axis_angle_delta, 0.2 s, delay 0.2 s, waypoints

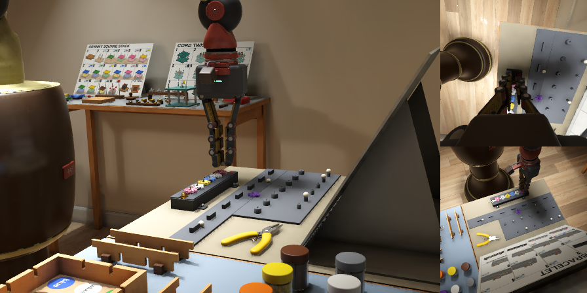R 549 -68 57, 0 0 -100, 98 -18 0, 8. Camera 636 -1063 287, -9 97 -21, 100 9 -2

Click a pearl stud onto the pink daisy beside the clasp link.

position: -0.2 -0.5 -0.1; gripper: 0.0
